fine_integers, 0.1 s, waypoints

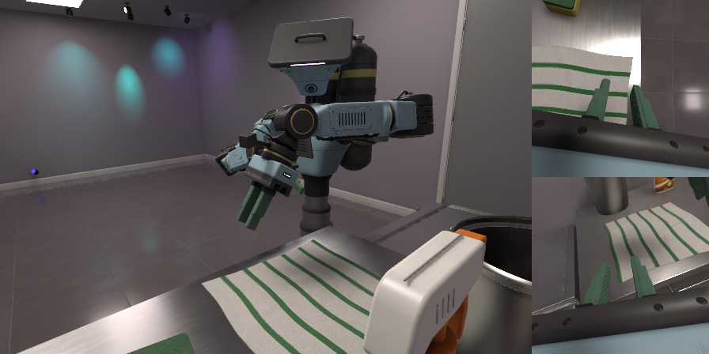R 413 303 1032, 20 91 -35, 98 -21 0, 30. L 614 394 1037, 51 -9 -85, -19 -98 0, 30. Camera 913 848 1262, -59 -77 -25, -79 61 -3
41321,30348,103236,-16511,-13318,-11519,2965,61382,39415,103704,29657,-2829,8379,2978

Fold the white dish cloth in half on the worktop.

41329,30349,99078,-16513,-13360,-11521,2965,61389,39425,99546,29503,-2798,8359,2978
